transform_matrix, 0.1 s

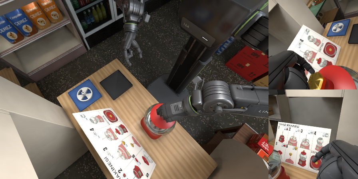R 457 -74 1195, -1 65 -76, 100 3 0, 33, tips 13 8 105, 13 71 106, 5 37 63, -9 34 56, -18 33 50. L 511 188 1168, -2 2 -100, -84 54 3, 29, tips 12 -11 104, 12 -68 105, 5 -37 61, -8 -34 52, -18 -33 48. Base. Camera 682 199 1667, -25 -31 -92, -77 64 -1
right matrix: -0.022 1.000 -0.015 0.457 0.763 0.026 0.646 -0.074 0.646 0.003 -0.763 1.195; gripper: 0.033; thumb: 0.013 0.008 0.105; index: 0.013 0.071 0.106; middle: 0.005 0.037 0.063; ring: -0.009 0.034 0.056; little: -0.018 0.033 0.050
left matrix: -0.544 -0.839 -0.019 0.511 -0.839 0.543 0.020 0.188 -0.007 0.027 -1.000 1.168; gripper: 0.029; thumb: 0.012 -0.011 0.104; index: 0.012 -0.068 0.105; middle: 0.005 -0.037 0.061; ring: -0.008 -0.034 0.052; little: -0.018 -0.033 0.048
base: 0.000 0.000 0.000

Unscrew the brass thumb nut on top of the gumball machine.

right matrix: -0.021 1.000 -0.015 0.457 0.763 0.026 0.646 -0.074 0.646 0.002 -0.763 1.195; gripper: 0.034; thumb: 0.013 0.007 0.105; little: -0.018 0.033 0.049
left matrix: -0.917 -0.400 -0.004 0.514 -0.400 0.916 0.008 0.188 0.001 0.009 -1.000 1.169; ring: -0.008 -0.034 0.054; little: -0.018 -0.033 0.049
